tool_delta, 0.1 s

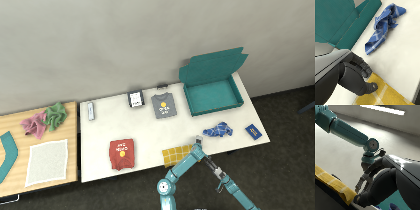R 271 1317 170, -64 31 70, -21 -95 23, 62, tips 15 8 124, 21 85 126, 4 86 125. L 223 1328 302, 0 100 0, -24 0 -97, 25, tips 15 -26 125, 21 -66 125, 4 -66 125. Base. Camera 1344, -5 90 42, 100 5 0

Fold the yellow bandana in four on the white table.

R500500500t500500500i500500500m500500501 L500501501500500500491t500495500i500505500m500505500
